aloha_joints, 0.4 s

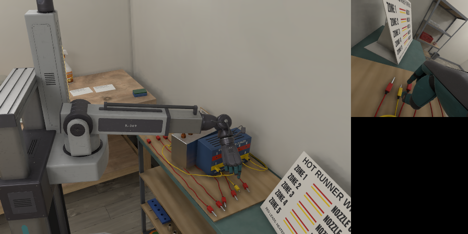R joints -1 83 120 -38 -77 102, 698 -95 941, 19 0 -98, 0 -100 0, 8, tips 15 28 122, 15 67 123, 6 36 87, -8 31 78, -18 32 70. Torso joints 704. Base. Camera 249 -1257 1884, 13 87 -48, 99 -14 1
[-0.025, 1.456, 0.120, -0.668, -1.344, 1.777, 0.09, 0.015, 0.028, 0.122, 0.015, 0.067, 0.123, 0.006, 0.036, 0.087, -0.008, 0.031, 0.078, -0.018, 0.032, 0.070, 0.704, 0.000, 0.000, 0.000]

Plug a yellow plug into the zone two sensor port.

[-0.037, 1.455, 0.159, -0.667, -1.538, 2.020, 0.09, 0.015, 0.028, 0.122, 0.015, 0.068, 0.123, 0.006, 0.036, 0.087, -0.008, 0.031, 0.077, -0.018, 0.032, 0.071, 0.704, 0.000, 0.000, 0.000]
